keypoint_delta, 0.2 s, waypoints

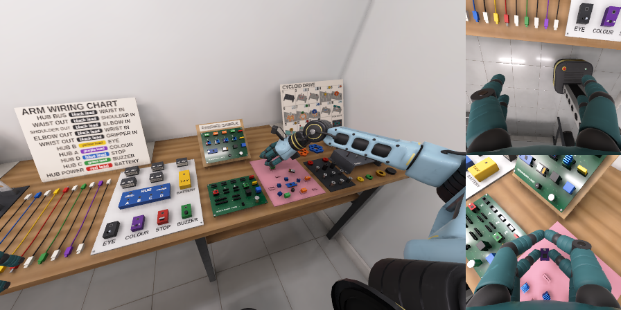R 134 410 480, -57 76 31, 47 -1 88, 0, tips 19 -5 130, 19 8 131, -19 16 132, -19 -12 132. L -435 310 51, 0 100 0, 94 0 35, 112, tips 19 66 131, 19 -66 131, -19 -66 131, -19 66 131. Base. Camera 1301, 0 63 77, 100 0 0

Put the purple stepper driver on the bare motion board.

R454499488497506448485506452t500502499i500495499m500493498r500506498 L500500500500500500500500500 B500500500
